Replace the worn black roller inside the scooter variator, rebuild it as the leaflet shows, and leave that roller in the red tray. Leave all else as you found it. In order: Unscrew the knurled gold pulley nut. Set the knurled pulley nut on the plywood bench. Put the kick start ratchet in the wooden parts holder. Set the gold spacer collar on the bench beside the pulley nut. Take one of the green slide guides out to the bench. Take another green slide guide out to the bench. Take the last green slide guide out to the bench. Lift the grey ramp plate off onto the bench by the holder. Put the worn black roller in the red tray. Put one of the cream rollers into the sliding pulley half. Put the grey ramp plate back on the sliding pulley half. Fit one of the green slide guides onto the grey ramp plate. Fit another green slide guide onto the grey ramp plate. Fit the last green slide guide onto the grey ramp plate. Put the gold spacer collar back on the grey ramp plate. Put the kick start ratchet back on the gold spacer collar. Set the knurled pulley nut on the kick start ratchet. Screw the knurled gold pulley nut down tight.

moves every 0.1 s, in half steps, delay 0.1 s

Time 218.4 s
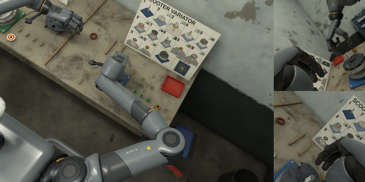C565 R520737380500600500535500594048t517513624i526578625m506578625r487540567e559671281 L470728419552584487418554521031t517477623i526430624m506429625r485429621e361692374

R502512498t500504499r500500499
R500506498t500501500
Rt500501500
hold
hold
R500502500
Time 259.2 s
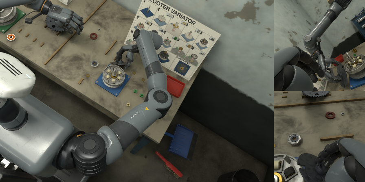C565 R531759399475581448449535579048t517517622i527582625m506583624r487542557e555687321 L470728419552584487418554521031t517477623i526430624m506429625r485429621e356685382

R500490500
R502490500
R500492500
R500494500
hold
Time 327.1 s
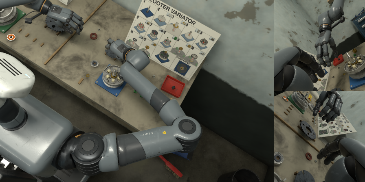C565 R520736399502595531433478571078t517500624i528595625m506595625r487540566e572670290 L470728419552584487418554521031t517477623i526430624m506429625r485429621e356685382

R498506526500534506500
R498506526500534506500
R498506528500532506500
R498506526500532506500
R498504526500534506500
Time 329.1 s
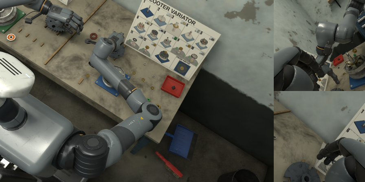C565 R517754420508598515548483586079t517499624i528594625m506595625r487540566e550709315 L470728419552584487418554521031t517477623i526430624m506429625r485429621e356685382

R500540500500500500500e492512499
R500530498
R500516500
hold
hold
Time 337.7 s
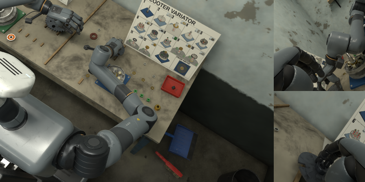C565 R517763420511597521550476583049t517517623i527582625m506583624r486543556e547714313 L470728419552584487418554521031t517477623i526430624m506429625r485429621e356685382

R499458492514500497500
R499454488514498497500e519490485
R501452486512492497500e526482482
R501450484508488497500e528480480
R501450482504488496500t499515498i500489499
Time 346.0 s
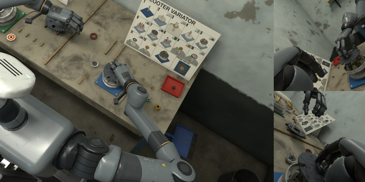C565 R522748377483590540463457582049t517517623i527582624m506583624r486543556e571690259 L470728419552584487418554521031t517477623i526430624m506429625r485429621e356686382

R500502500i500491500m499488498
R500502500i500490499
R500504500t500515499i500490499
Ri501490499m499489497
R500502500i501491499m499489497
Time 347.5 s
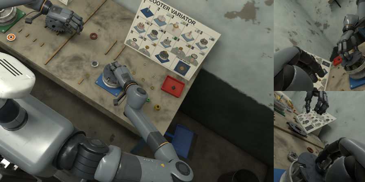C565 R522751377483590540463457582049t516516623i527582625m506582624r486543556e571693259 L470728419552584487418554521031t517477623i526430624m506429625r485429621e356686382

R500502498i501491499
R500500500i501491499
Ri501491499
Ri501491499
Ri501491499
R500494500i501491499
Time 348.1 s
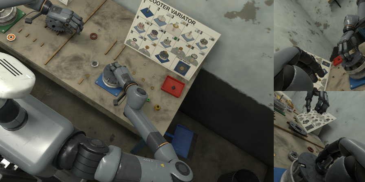C565 R522752377483590540463457582049t516516623i527582624m506582624r486543556e570693259 L470728419552584487418554521031t517477623i526430624m506429625r485429621e356686382

R500490498i501491499
R500492498i501491499m499489497
Ri501491500m499489498
Ri501491500m499489498
Ri501491499m499489497
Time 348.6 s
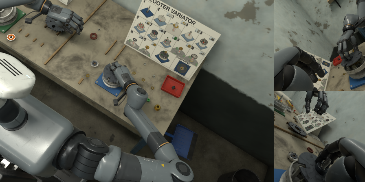C565 R522751376483590540463457582049t516516623i527582625m506583624r486543556e571692259 L470728419552584487418554521031t517477623i526430624m506429625r485429621e356686382

R500498500t500499500i501508500m500508500
Rt500499500i500503501m500510501
Ri501510500m500510501
Rt500502500i501510499m500510500
Ri501509499m500510499
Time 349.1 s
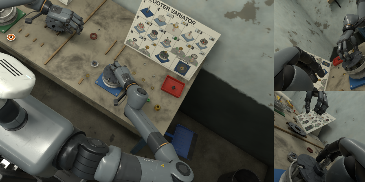C565 R522750376483590540463456582060t516514623i527589625m506593625r486543556e571692259 L470728419552584487418554521031t517477623i526430624m506429625r485429621e356686382

R500500500m500510499
Ri500502500m500510499
Ri500502500m500508499
Rm500507499
Ri500502500m500505500
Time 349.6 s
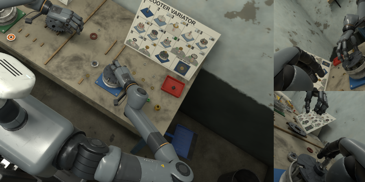C565 R522751376483590540463456582071t516515623i528597624m506607624r486543556e571693259 L470728419552584487418554521031t517477623i526430624m506429625r485429621e356686382

hold
Ri500502500m500502500
Ri500502500
Ri500502500
R500498498i500502500
R500498496i500503499
R500496494i500503499
R503496492i500503499
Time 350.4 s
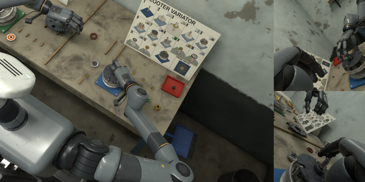C565 R522750376483590540463456582076t516515623i529603624m506612623r486543556e570692259 L470728419552584487418554521031t517477623i526430624m506429625r485429621e356686382

R503496492i500501500
R503496492i500501500
R503498490i500501500
R503498490i500502499
R503498492i500503499
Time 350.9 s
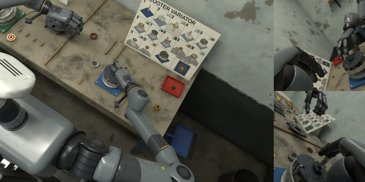C565 R523750373483590540463456582077t516516623i529606623m506612623r486543556e570691256 L470728419552584487418554521031t517477623i526430624m506429625r485429621e356686382

R505496492
R505494492i500501500
R502490494i500501500
R500486496i500502499
R500480498
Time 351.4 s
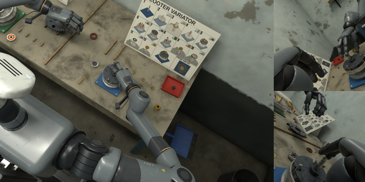C565 R524748372483590540463456582077t516516623i529609622m506612623r486543556e570689254 L470728419552584487418554521031t517477623i526430624m506429625r485429621e356686382

R502470500
R500460500
R500454498
R500452498
R500452500
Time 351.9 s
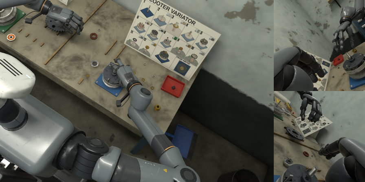C565 R524738371483590540463456582076t516516623i529607623m506612623r486543556e571681254 L470728419552584487418554521031t517477623i526430624m506429625r485429621e356686382

R500458502
R500470502
R500480500
R500490498
hold
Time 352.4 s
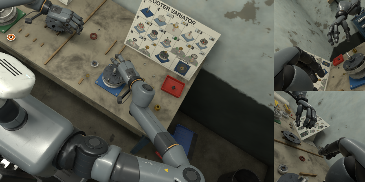C565 R524729372483590540463456582076t516516623i529607623m506612623r486543556e571672254 L470728419552584487418554521031t517477623i526430624m506429625r485429621e356686382

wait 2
Rt500499500m500499501
Rt500493501i500502499m500481501r500500501
Rt500483501i500500501m500450488r500499503
Rt501478500i500499500m500438463r500499505
Rt501479498i500499500m500455454r500497507
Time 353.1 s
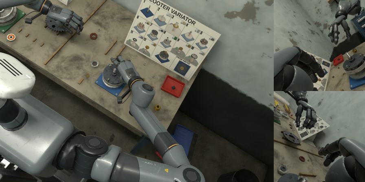C565 R524729371483590540463456582069t516506624i529606623m506576619r487542558e571671253 L470728419552584487418554521031t517477623i526430624m506429625r485429621e356686382

Rt501486498m500480467r500498507
Rt500492498r500499505
Rm500499494r500500503
Rm500500496
R502500500498502498500t500511502i499489502
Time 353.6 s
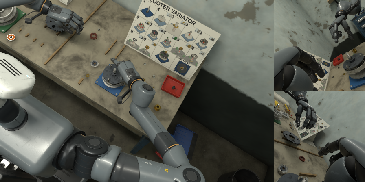C565 R524729371483590540463456582071t517487622i529606623m506544577r487540566e571671253 L470728419552584487418554521031t517477623i526430624m506429625r485429621e356686382

R504502498498506498500t500517502i498484502
R508502497496510498500t500517501i499484501
R512504495492516497500t500513500i499488500
R518504495490522495500t500512500i499489500
R520508496490526495500t500514500i499488500
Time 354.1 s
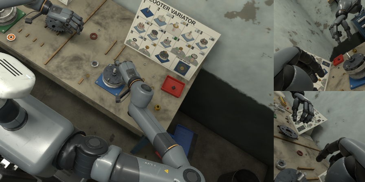C565 R526730371489592537471461587041t517507623i527586625m506544575r487540567e570671253 L470728419552584487418554521031t517477623i526430624m506429625r485429621e356686382

R523508494488528495500t500515500i499488500
R523508494488528495500t500510500i499488500
R522506496489528493500t500507500i500495500e503494510
R524508496489530493500t500499500i500495500
R524506496488530495500t500502500
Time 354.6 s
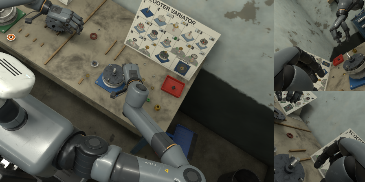C565 R533732369502596529493472596017t517523624i526571625m506544575r487540567e571670253 L470728419552584487418554521031t517477623i526430624m506429625r485429621e356685382

R523508494488528495500t500503499i499493499m500500499
R522506496489528493500t500501500i500499500m500500499
R524508496489528493500t500501500m500499500
R524508496488528495500m500500501
R524510496488528495500
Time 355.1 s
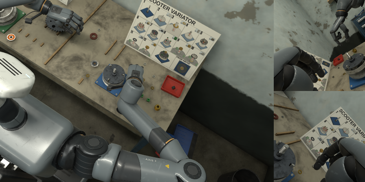C565 R540735367513598516519482597014t517524623i525567625m506543575r487540567e572672258 L470728419552584487418554521031t517477623i526430624m506429625r485429621e356685382

R524516496489528493500
R522532498489528493500
R520546500488526495500e505530541
R520560502490524495500e503534540
R518568501490522495500
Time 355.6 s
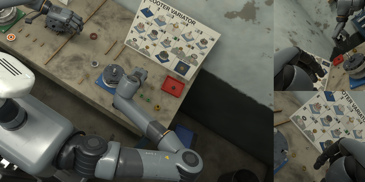C565 R546743366519598501542490590015t517525624i525568625m506544575r487540567e573677266 L470728419552584487418554521031t517477623i526430624m506429625r485429621e356685382

R514572501492518495500
R510568501494514496500
R504562498
R502550498
R500538498
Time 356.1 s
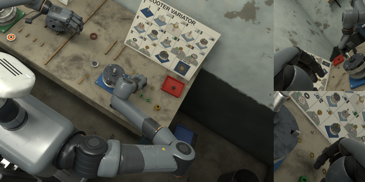C565 R549761366522597493553494585015t517525624i525568625m506544575r487540567e572689274 L470728419552584487418554521031t517477623i526430624m506429625r485429621e356685382

R500524500
hold
hold
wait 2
R500502500
R502504500
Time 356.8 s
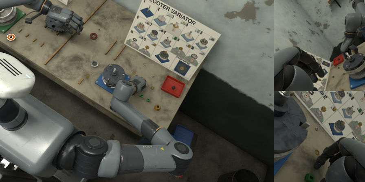C565 R549765366522597494553494585015t517525624i525568625m506544575r487540567e572692275 L470728419552584487418554521031t517477623i526430624m506429625r485429621e356686382

R502508500
R502512500500502500500
R502514500e500500506
R502512500
R502508502
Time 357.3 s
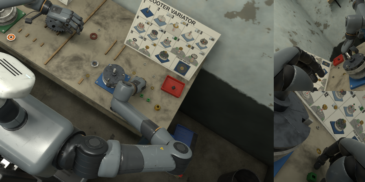C565 R550768366522597493554494584015t517525624i525568625m506544575r487540567e572693275 L470728419552584487418554521031t517477623i526430624m506429625r485429621e356685382

R502506500
R502504500
hold
hold
hold
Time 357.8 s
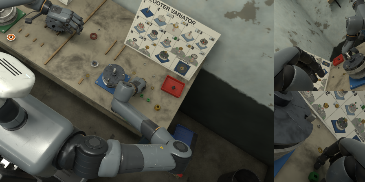C565 R550769367522597493554494584015t517525624i525568625m506544575r487540567e571693276 L470728419552584487418554521031t517477623i526430624m506429625r485429621e356685382

Rt500505500i500495500
hold
Rt500505500i500494500
Rt500504500i500494500
Rt500504500i500494500
Rt500504500i500494500
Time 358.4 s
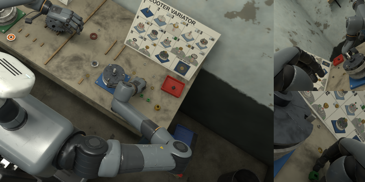C565 R550769367522597493554494584005t517531624i525561625m506544575r487540567e571693276 L470728419552584487418554521031t517477623i526430624m506429625r485429621e356685382

Rt500500499i500498499
Rt500504499i499495498m500500498r500500499
Rt501508497i499491496m500499497r500500497
Rt501510498
Rm500500497r500500497
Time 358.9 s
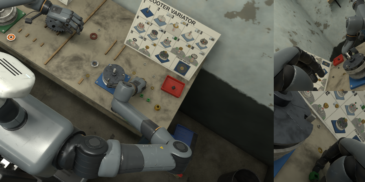C565 R550769367522597493554494584002t516532623i524558625m506543573r487540565e571693276 L470728419552584487418554521031t517477623i526430624m506429625r485429621e356685382

Rm500500497r500500497
Rm500500497r500500497
Rm500500497r500500497
hold
Rm500500497r500501497
hold
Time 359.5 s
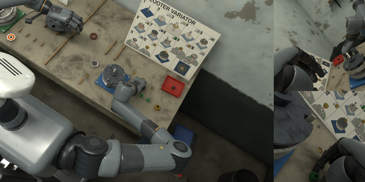C565 R550769367522597493554494584002t516532623i524558625m506543568r487540560e571693276 L470728419552584487418554521031t517477623i526430624m506429625r485429621e356685382

Rt503508497m500500497r500501498
hold
R500494500i499491497m500501498r500501499
R500484500
R498472500
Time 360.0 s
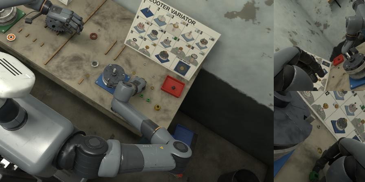C565 R550768367522597494554493584002t517532623i524558625m506544565r487542557e571693276 L470728419552584487418554521031t517477623i526430624m506429625r485429621e356685382

R498462502
R497452510500504500500
R495444518500512500500
R490440523500516500500
R488440525498516500500e499484538
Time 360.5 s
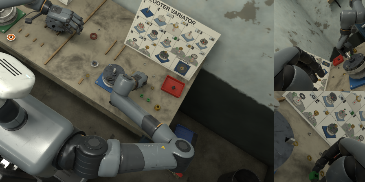C565 R549756369522597493558493581002t517532623i524558625m506544564r487542557e572689277 L470728419552584487418554521031t517477623i526430624m506429625r485429621e356685382

R490440527498516500500e499484542
R490440527500516500500e497486542
R488442525500516500500
R488442527500516498500
R484454527500518498500
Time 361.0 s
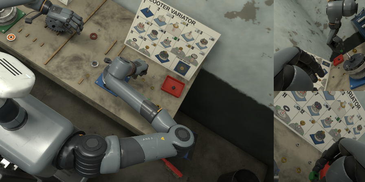C565 R546740376520597489570494571002t517532623i524558625m506544564r487542557e571686287 L470728419552584487418554521031t517477623i526430624m506429625r485429621e356685382

R476468528500524500500
R470484528498526500500
R466492527498526500500e473504566
R464496525500528500500e471490566
R464496525500528498500e469482564
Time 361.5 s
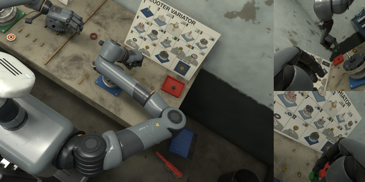C565 R538734383517597484584494554002t517532623i524558625m506544564r487542557e566687303 L470728419552584487418554521031t517477623i526430624m506429625r485429621e356685382

R466496527500528500500e467480562
R466496527500528500500e463480559
R464496525500528500500e461478555
R464496525500528500500e460470553
R462502521500526500500e458468549
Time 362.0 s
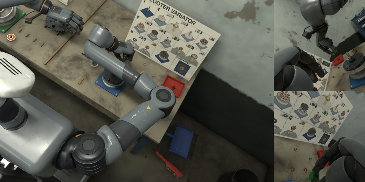C565 R529733390513597480595494529002t517532623i524558625m506544564r487542557e557681320 L470728419552584487418554521031t517477623i526430624m506429625r485429621e356685382

R459506513500526500500e458466543
R458516501500524500500e461470537 Le500500500
R457528490500524500500e465478531
R465536489502518500500e472480524
R479540492500508500500e479484516
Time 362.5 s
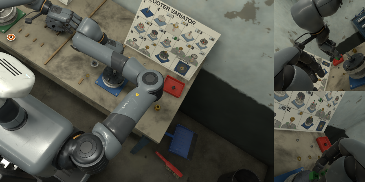C565 R517738392508597478600493506002t517532623i524558625m506544564r487542557e546674331 L470728419552584487418554521031t517477623i526430624m506429625r485429621e356686382

R490538495e487490509
R498532498e492494505
R500520498e496498504
Re500498500
hold
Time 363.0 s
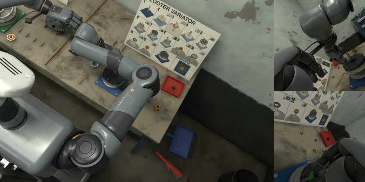C565 R515746391508597478600493505002t517532623i524558625m506544564r487542557e542671334 L470727419552584487418554521031t517477623i526430624m506429625r485429621e356685382

hold
hold
hold
R500500500502498498500e498492500
R498502500504496498500e496482502
R498502498504494496500e496480502
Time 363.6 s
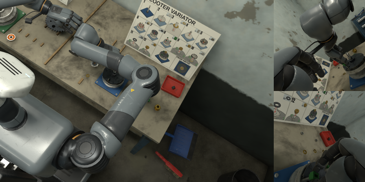C565 R515746391508597478600493505002t517532623i524558625m506544564r487542557e541670334 L470728419552584487418554521031t517477623i526430624m506429625r485429621e356686382

R498500498504494494500e496480502
R498506496504494494500e496484502
R500502498504494496500e494480502
hold
R500500500
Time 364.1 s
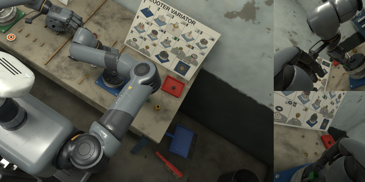C565 R515747390513598483599489510002t517532623i524558625m506544564r487542557e540665335 L470728419552584487418554521031t517477623i526430624m506429625r485429621e356685382

hold
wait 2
R500500498
R502502498
hold
hold
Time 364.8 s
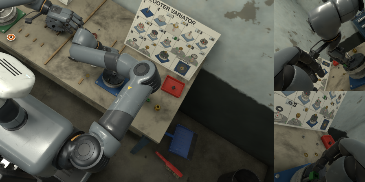C565 R515747390513598483599489511002t517532623i524558625m506544564r487542557e540665335 L470728419552584487418554521031t517477623i526430624m506429625r485429621e356686382

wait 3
R500502500
hold
hold
R500502500
hold
R500502498
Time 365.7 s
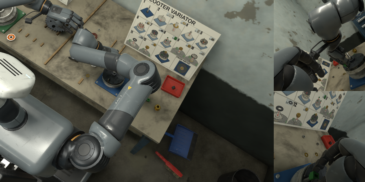C565 R515748390513598483599489511002t517532623i524558625m506544564r487542557e540665335 L470728419552584487418554521031t517477623i526430624m506429625r485429621e356686382

R500502498
hold
R500502500
R500504500
hold
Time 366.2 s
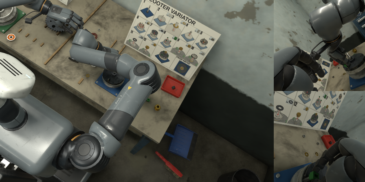C565 R515748390513598483599489511002t517532623i524558625m506544564r487542557e540666335 L470728419552584487418554521031t517477623i526430624m506429625r485429621e356686382

R500502500
hold
hold
hold
R500500500500498500500
R498502498500494500500
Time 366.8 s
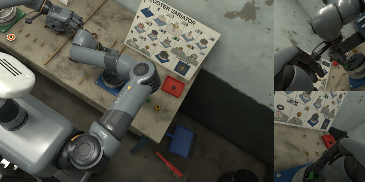C565 R515749390513598483599489511002t517532623i524558625m506544564r487542557e540666335 L470728419552584487418554521031t517477623i526430624m506429625r485429621e356686382

R498502498500492500500
R498502498500494500500
R498500500500496500500
hold
R500500500
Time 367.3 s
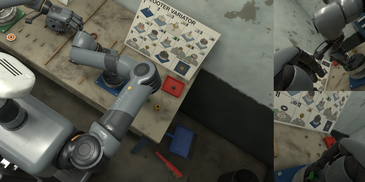C565 R515749390514598484598488516002t517532623i524558625m506544564r487542557e540666335 L470728419552584487418554521031t517477623i526430624m506429625r485429621e356686382

Rt503508499m500501499r500501499
hold
hold
hold
R498502498
